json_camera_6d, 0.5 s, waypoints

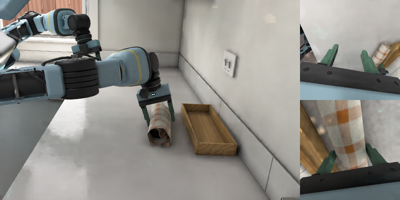R 38 71 1015, 26 92 30, -96 22 14, 77. L -238 -120 1208, 27 96 9, 96 -25 -14, 60. Base. Camera 433, 6 -94 -33
{"right": {"position": [0.038, 0.071, 1.015], "rotation": [-0.060, 0.329, -0.943, -0.965, 0.223, 0.139], "gripper": 0.077}, "left": {"position": [-0.238, -0.120, 1.208], "rotation": [0.114, -0.127, 0.985, 0.957, -0.251, -0.143], "gripper": 0.060}, "base": [0.000, 0.000, 0.000]}

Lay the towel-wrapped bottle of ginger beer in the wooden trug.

{"right": {"position": [0.039, 0.071, 1.015], "rotation": [-0.060, 0.329, -0.942, -0.965, 0.224, 0.139], "gripper": 0.055}, "left": {"position": [-0.238, -0.120, 1.207], "rotation": [0.114, -0.127, 0.985, 0.957, -0.251, -0.143], "gripper": 0.060}, "base": [0.000, 0.000, 0.000]}
